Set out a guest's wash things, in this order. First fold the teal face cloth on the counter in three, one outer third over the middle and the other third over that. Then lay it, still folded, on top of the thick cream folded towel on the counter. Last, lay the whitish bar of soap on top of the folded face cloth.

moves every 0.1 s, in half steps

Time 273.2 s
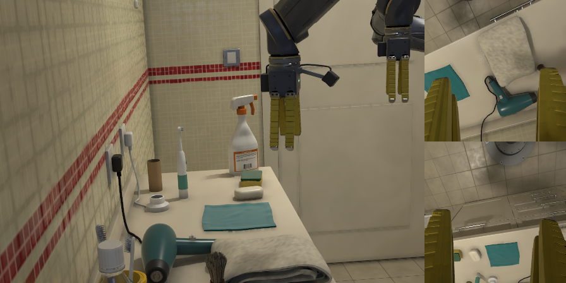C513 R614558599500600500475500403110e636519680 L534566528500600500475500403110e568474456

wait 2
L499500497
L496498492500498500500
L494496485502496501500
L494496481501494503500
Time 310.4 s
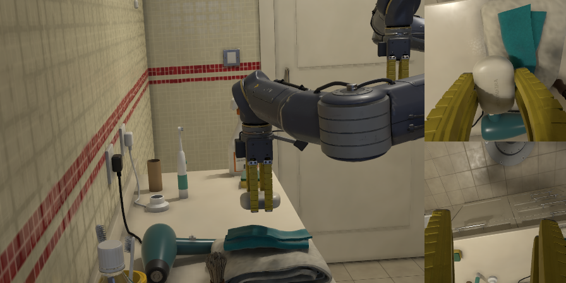C513 R614558599500600500475500403110e636519680 L519601533500600501503501400051e551543452

L500530445
L499540460
L500538468
L499524483
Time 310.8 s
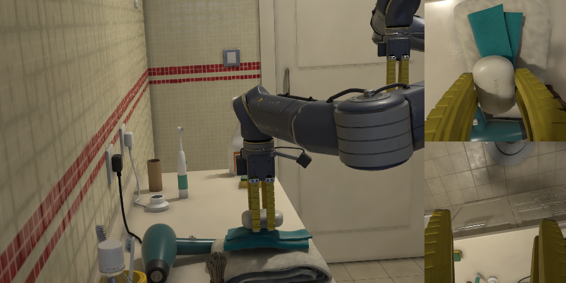C513 R614558599500600500475500403110e636519680 L519608523500600500502500400051e555544445

L500508494
hold
hold
L500500500
L500504500
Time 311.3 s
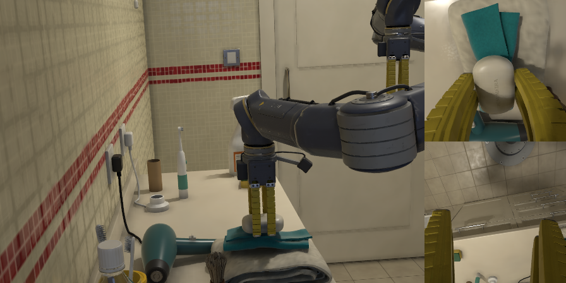C513 R614558599500600500475500403110e636519680 L519609523500600500502500400051e556545444

L498508499
L497510501
L497512501
L500510500
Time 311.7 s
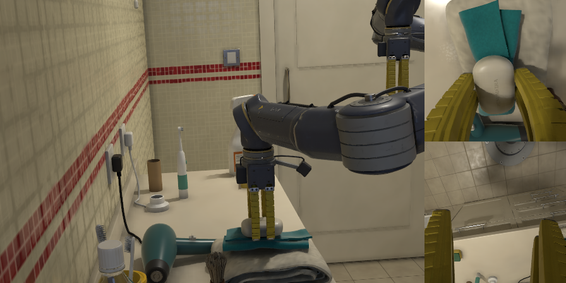C513 R614558599500600500475500403110e636519680 L519612523500600500502500400051e556546445

L498510499
L498510499
L497510501
L498510499
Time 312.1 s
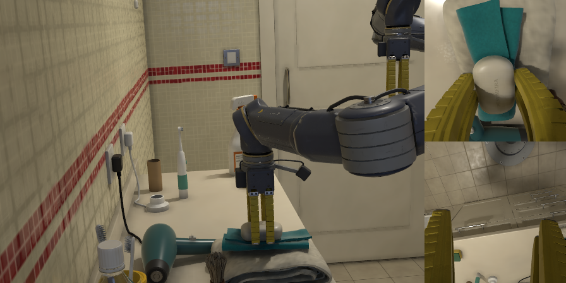C513 R614558599500600500475500403110e636519680 L519614523500600500502500400051e555546445

L498512499
L498512499
L500512500
L500512500
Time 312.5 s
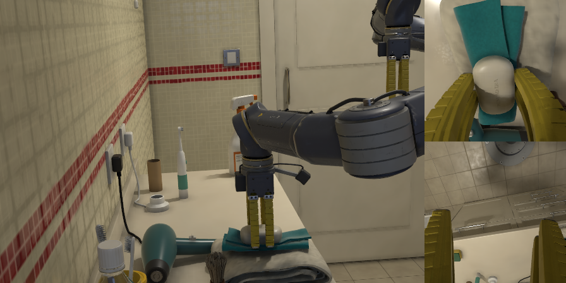C513 R614558599500600500475500403110e636519680 L518616523500600500502500400051e555547445

L500500500
hold
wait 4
L500500500
hold
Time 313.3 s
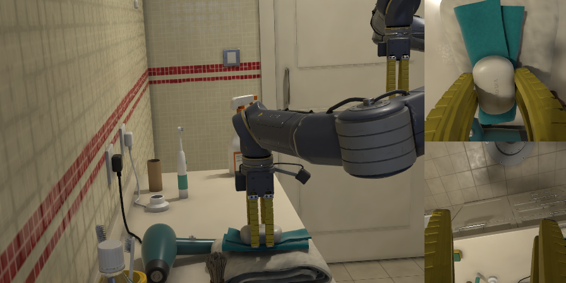C513 R614558599500600500475500403110e636519680 L518615523500600500502500400051e555547445

hold
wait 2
L500502500500500500530
hold
hold
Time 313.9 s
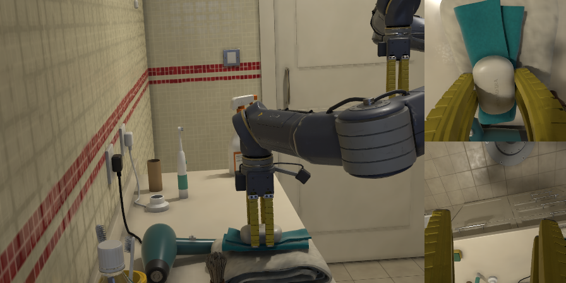C513 R614558599500600500475500403110e636519680 L518615523500600500502500400053e555547445

hold
hold
hold
L500486500
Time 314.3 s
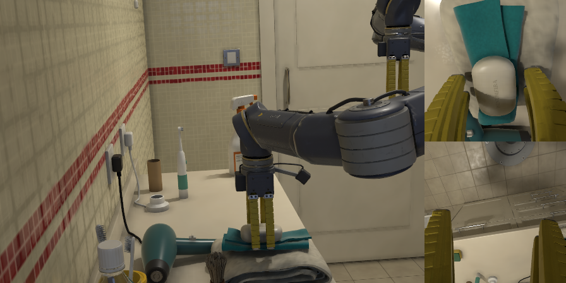C513 R614558599500600500475500403110e636519680 L518616523500600500502500400080e555547445

L500464500
L504444499
L511436499
L527438496
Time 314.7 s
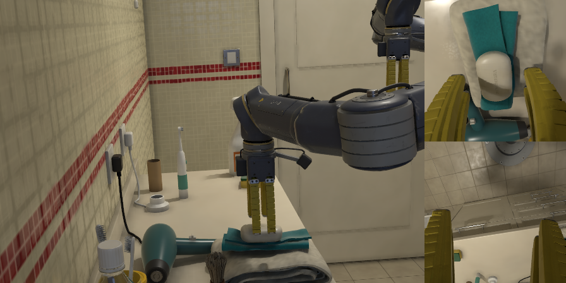C513 R614558599500600500475500403110e636519680 L519606522500600500502500400080e556543444

L544442494
L560444491
L571442490
L578442488
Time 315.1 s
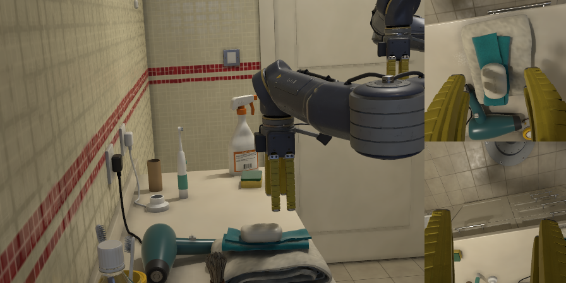C513 R614558599500600500475500403110e636519680 L529595521499600500502500400080e559538439

L580440489
L562454491
L533478496
L509496499
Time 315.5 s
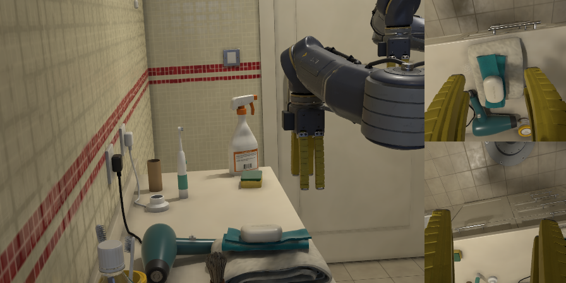C513 R614558599500600500475500403110e636519680 L543584519499600500502500400080e562534435

hold
hold
hold
hold
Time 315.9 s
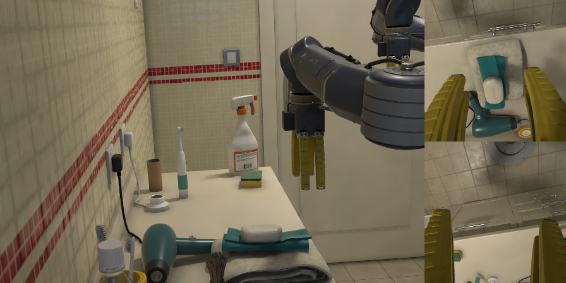C513 R614558599500600500475500403110e636519680 L543584519500600500502500400080e562534435

hold
hold
hold
hold
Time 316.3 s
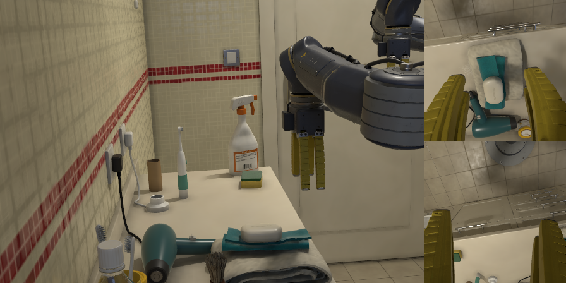C513 R614558599500600500475500403110e636519680 L543584519500600500502500400080e561534435

hold
hold
hold
hold
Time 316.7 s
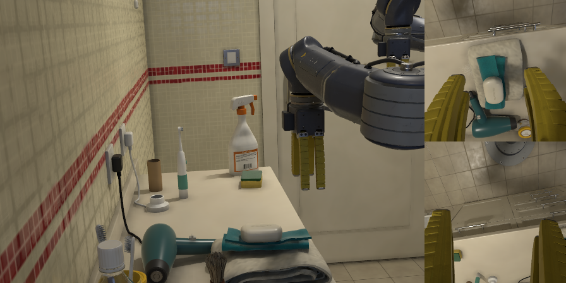C513 R614558599500600500475500403110e636519680 L543584519500600500502500400080e561534435

done
